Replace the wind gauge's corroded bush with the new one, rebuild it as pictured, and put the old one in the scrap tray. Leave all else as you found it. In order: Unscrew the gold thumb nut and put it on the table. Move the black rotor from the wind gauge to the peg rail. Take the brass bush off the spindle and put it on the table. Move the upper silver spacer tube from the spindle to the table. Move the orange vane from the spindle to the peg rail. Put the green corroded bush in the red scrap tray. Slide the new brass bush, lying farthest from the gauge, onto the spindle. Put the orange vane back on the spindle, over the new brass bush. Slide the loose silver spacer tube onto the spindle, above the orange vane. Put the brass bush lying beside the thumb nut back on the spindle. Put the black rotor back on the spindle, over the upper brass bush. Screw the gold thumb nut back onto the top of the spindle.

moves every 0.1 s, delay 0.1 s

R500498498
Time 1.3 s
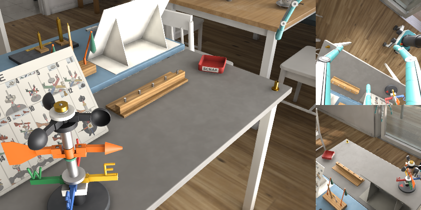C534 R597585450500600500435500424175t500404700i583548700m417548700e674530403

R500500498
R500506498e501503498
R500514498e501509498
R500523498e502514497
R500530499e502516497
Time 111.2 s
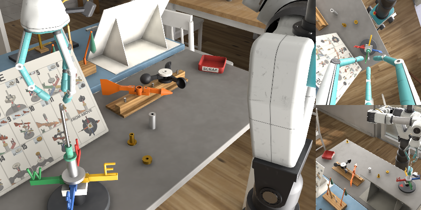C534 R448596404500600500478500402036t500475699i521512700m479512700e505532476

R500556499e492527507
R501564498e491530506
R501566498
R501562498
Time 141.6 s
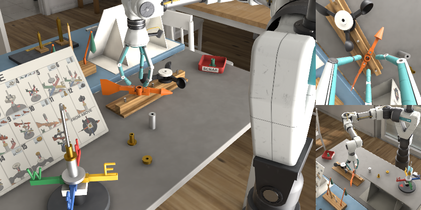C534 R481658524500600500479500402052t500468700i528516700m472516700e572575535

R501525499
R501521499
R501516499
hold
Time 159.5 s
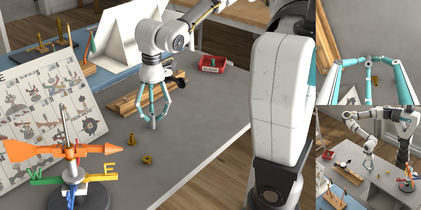C534 R494670487500600500510500401022t500482699i515509699m485509699e567570535

Rt500506499i493496498m506496498
Rt500510497i487492496m513492496
Rt500514495i482490493m518489493
hold
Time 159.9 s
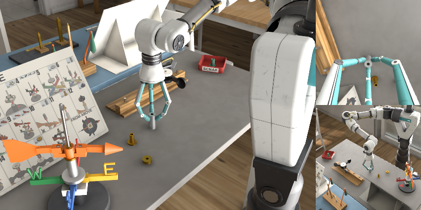C534 R494670487500600500510500401018t500485699i513507699m486508699e567570535

hold
R500486498t500512496
R500475498
R500468499
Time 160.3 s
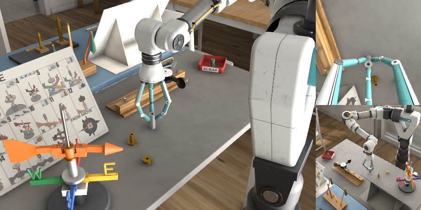C534 R494669487500600500510500400017t500485698i513507699m486508699e568570535

R500471499e505484500
R500480499
hold
hold
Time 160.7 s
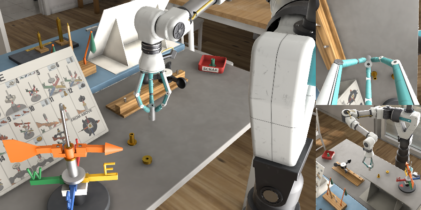C534 R494661487500600500510500400017t500485698i513507699m486508699e569566535

R500497499i483492493
hold
hold
hold
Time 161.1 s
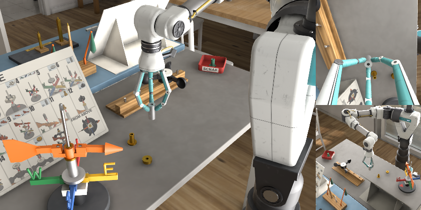C534 R494660487500600500510500401017t500485698i512508699m486508699e569565535

R497489493
R493477485
R485462472
R479451461
R474444452
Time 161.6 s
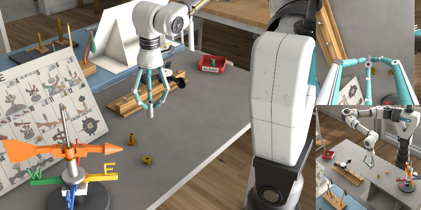C534 R493657485500600500510500401017t500485698i512508699m486508699e566562534

R471441446i483493494m518491494
R469440443
R469440441t500511497m518490493e450461471
R468440440e451460467
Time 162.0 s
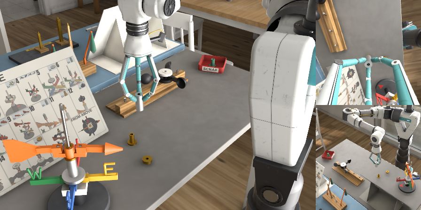C534 R485641471500600500510500400017t500486698i512508699m486508699e552553529

R468441440e453459463
R468442439
R468443439
R467445438
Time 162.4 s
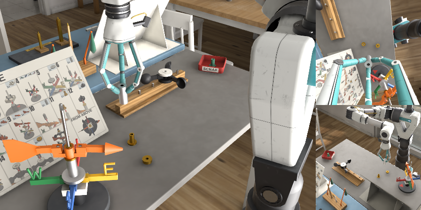C534 R475623454500600500510500400017t500486698i512508699m486508699e537541517

R467445437e460469450
R466446436
R466447436
R465450435m519490492
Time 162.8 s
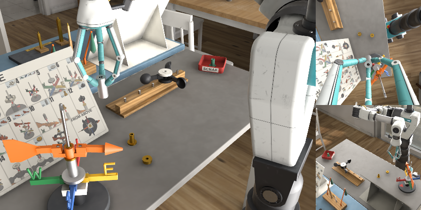C534 R465606435500600500510500401017t500486698i512508699m486508699e523531502

R466455436e468480438
R469465441e472485442
R474476449e477490449
R481490463
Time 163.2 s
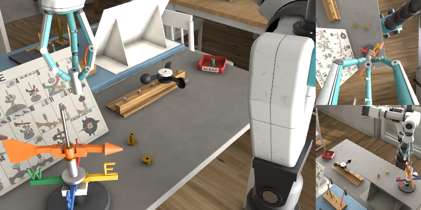C534 R454590414501600500510500401017t500486698i512508699m486508699e513524483

R488501476
R494507488
R498508494
hold
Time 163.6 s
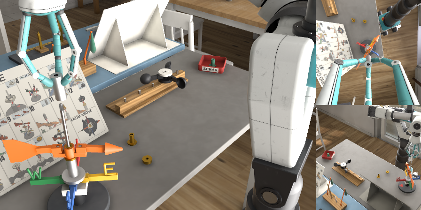C534 R449589404501600500510500401017t500486698i512508699m486508699e508524473

hold
hold
hold
hold
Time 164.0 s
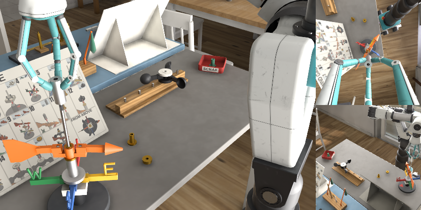C534 R448590404500600500510500401017t500486698i512508699m486508699e508524473

R500501499
R500502499
R500504499
R500505499
R501505499
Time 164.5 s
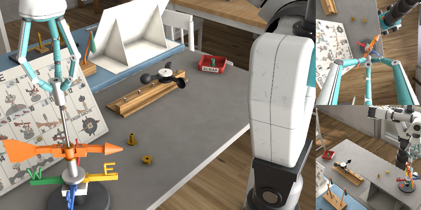C534 R448591404500600500510500401017t500486698i512508699m486508699e508525474

R501504498t499510497i484493494m520491492
R501503498
hold
R500500499
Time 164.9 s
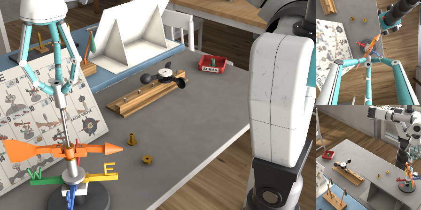C534 R448593404500600500510500401017t500486698i512508699m486509699e508525474

hold
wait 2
R501508498
R501519498
R501534498e494515505
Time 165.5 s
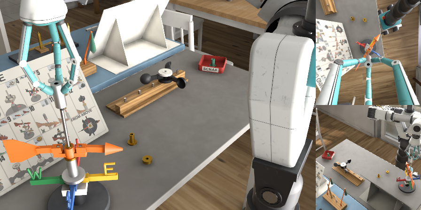C534 R448593404500600500510500401017t500486698i512508699m486509699e507526474

R500545499e494518507
R500552499e492521506
R501553499e491523505
R501546498
